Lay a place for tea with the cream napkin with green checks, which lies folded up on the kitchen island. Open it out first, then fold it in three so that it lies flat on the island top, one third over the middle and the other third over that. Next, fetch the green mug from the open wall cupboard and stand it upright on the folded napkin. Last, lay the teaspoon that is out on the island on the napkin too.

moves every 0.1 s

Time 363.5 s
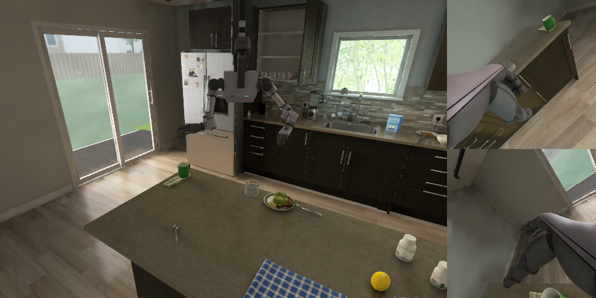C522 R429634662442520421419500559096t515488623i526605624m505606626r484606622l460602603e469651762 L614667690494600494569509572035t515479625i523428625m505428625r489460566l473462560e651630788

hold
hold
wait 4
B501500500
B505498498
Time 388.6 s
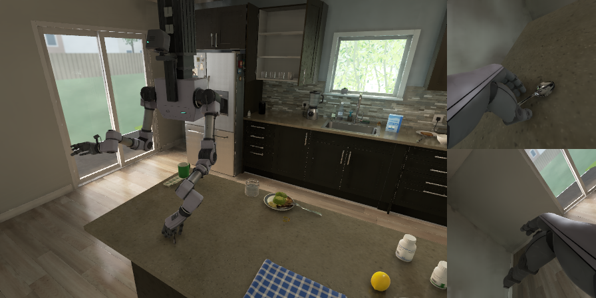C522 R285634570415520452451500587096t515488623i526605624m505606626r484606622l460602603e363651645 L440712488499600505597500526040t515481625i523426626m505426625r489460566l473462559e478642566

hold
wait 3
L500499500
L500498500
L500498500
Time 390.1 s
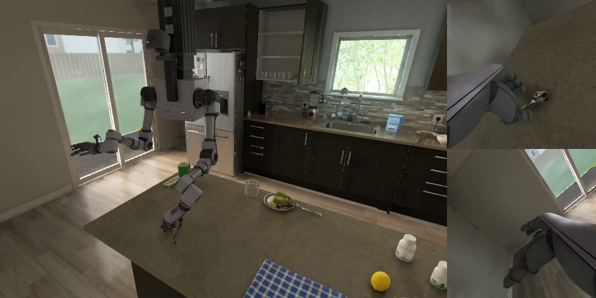C522 R285634570415520452451500587096t515488623i526605624m505606626r484606622l460602603e363651645 L438706494499600504597500526042t515482625i523425625m505425626r489460566l473462560e480645572

L496498517
L496500515
L497501510
L498501504
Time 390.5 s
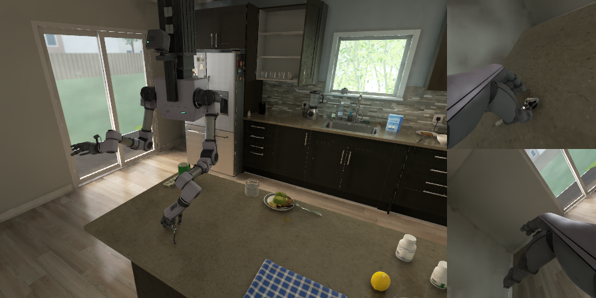C522 R285634570415520452451500587096t515488623i526605624m505606626r484606622l460602603e363651645 L436706500499600504597500526042t515482625i523425625m505425626r489460566l473462560e480648578

hold
hold
hold
L501503502497499506500
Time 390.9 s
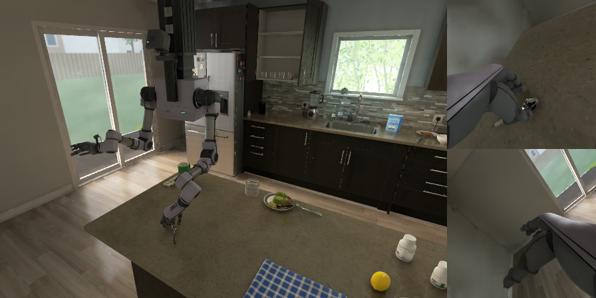C522 R285634570415520452451500587096t515488623i526605624m505606626r484606622l460602603e363651645 L436706500497600504596502526042t515482625i523425625m505425626r489460566l473462560e480648579

L502505503493499512500
L503507505491499514500
L502507504492499513500
L501507503495499508500
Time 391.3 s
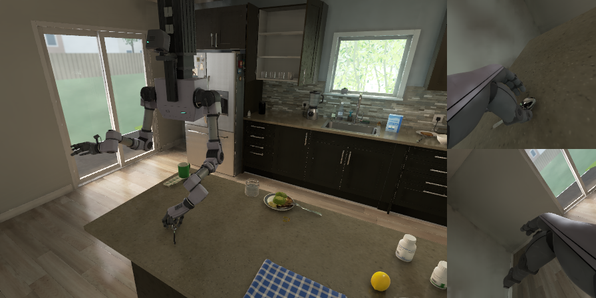C522 R285634570415520452451500587096t515488623i526605624m505606626r484606622l460602603e363651645 L436709501480598493594522526042t515482625i523425625m505425626r489460566l473462560e488649584

L501508501
hold
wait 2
Lt500497500i500502500m500502500
Lt500494500i500505500m500505500
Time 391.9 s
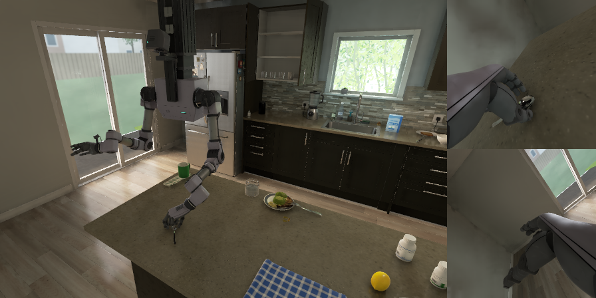C522 R285634570415520452451500587096t515488623i526605624m505606626r484606622l460602603e363651645 L436710501479597492594523527042t515482624i523425625m505425626r489460566l473462560e489649585

Lm500505500
Lt500495500i500505500m500506500
L499502500t500495500i500505500m500506500
Li500505500m500506500
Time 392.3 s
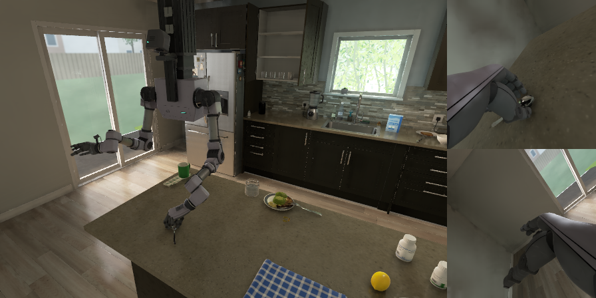C522 R285634570415520452451500587096t515488623i526605624m505606626r484606622l460602603e363651645 L436710501479597492594523526030t515476625i522431625m505431626r489460566l473462560e489649585

Lt500495500i500505500m500506500
Lt500495500i499505500m500506500
Lt500499500i499505500m500501500
Lt500497499i500501500m500502499
Lt500492498i500502499m500504498r500500498l500500498
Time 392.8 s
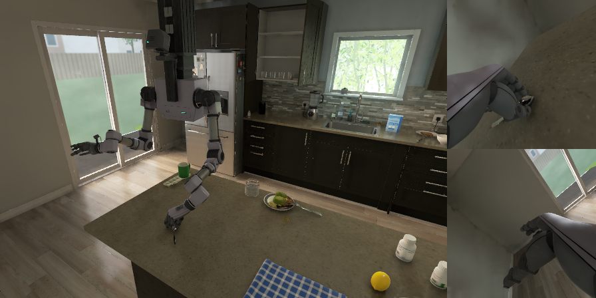C522 R285634570415520452451500587096t515488623i526605624m505606626r484606622l460602603e363651645 L436710501478597491594523526022t515473625i522436626m505437626r489460566l473462560e489649584

Lt500491498i500503499r500500497
Lt501491498i500504498m500505498r500500497l500500497
Li500504499r500500497
Lt501495499r500500497l500500498
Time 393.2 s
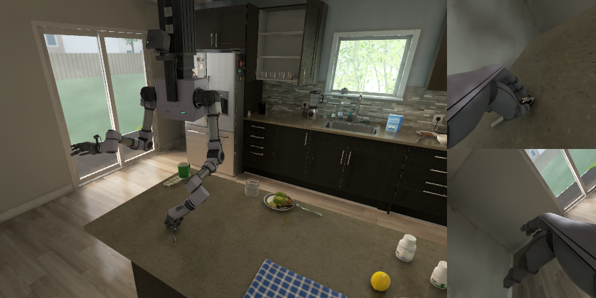C522 R285634570415520452451500587096t515488623i526605624m505606626r484606622l460602603e363651645 L436710501478597491594523526015t515469624i522438625m505439625r489460562l473462556e489649584

Lr500500497l500500498
Lr500500497l500500498
Lr500499498l500500498
hold
L500503501
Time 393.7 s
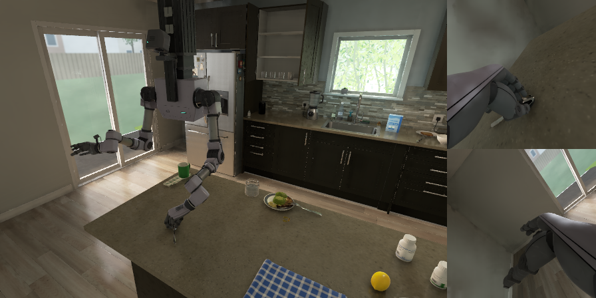C522 R285634570415520452451500587096t515488623i526605624m505606626r484606622l460602603e363651645 L436710501478597491594523526015t515469624i522439625m505439624r488459558l473462554e489649584

Lr500499499l500499499
hold
L499502502
hold
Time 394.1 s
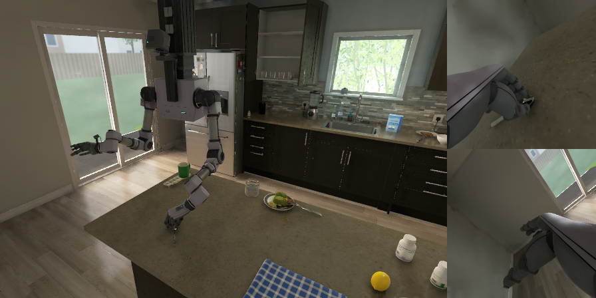C522 R285634570415520452451500587096t515488623i526605624m505606626r484606622l460602603e363651645 L436710501478597491594523526015t515469624i522439625m505440624r488458558l473461553e489649584

hold
hold
Lm500502500r500499500l500499499
hold
hold
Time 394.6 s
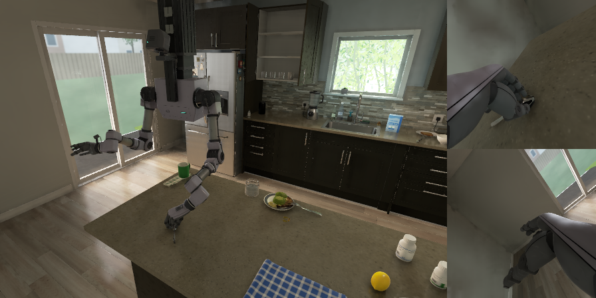C522 R285634570415520452451500587096t515488623i526605624m505606626r484606622l460602603e363651645 L436710501478597491594523526015t515469624i522439625m505440625r488457557l472461552e489649585

L500501501
L500499500
L500496500
L500494500m500503499
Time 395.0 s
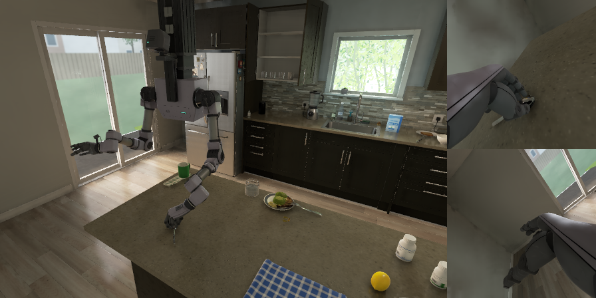C522 R285634570415520452451500587096t515488623i526605624m505606626r484606622l460602603e363651645 L436710501478597492594523527015t515469624i522439625m505439625r488457557l472460552e489649584

L500493500t500496499r500501501l500500501
L500492500
L500492500r500501501l500501502
L500492500r500500501
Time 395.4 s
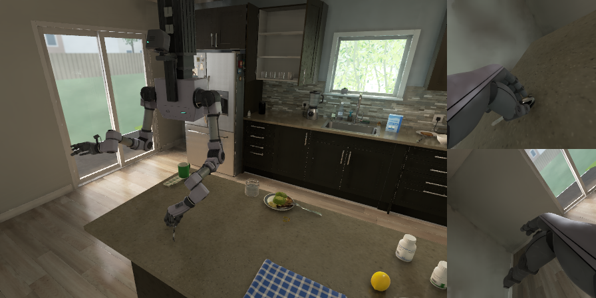C522 R285634570415520452451500587096t515488623i526605624m505606626r484606622l460602603e363651645 L436706501478597492594523527015t515470624i522439625m505440625r488458559l473461553e490649585

L500495500
hold
hold
L499493501501496499500
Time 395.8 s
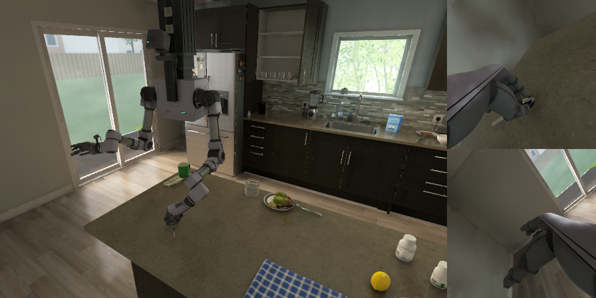C522 R285634570415520452451500587096t515488623i526605624m505606626r484606622l460602603e363651645 L436705501478597492594523526015t515470624i522439625m505440625r488458559l473461554e490649585

L498487503501492497500
L497485505501491496500
L497486505501492497500
L498490502501494498500
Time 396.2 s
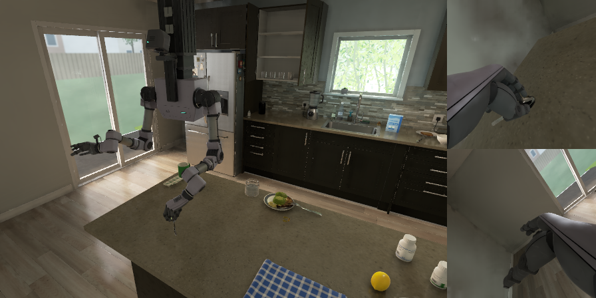C522 R285634570415520452451500587096t515488623i526605624m505606626r484606622l460602603e363651645 L435699503484598491590518539015t515470624i522439625m505440625r488458559l473461554e488651591

Lt501495499i500501500
hold
hold
B500498502
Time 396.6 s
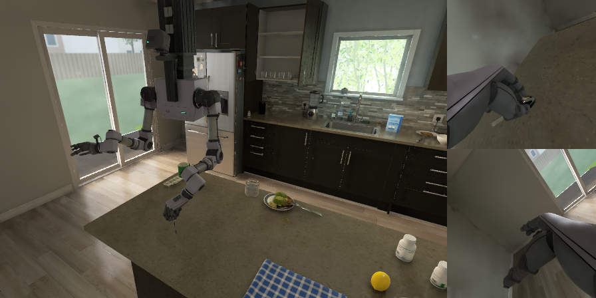C522 R285634570415520452451500587096t515488623i526605624m505606626r484606622l460602603e363651645 L435698503485598491590517540015t515470624i522439625m505440625r488458559l473461554e487651591

B500490509
B501478519
B503467529
B505457537
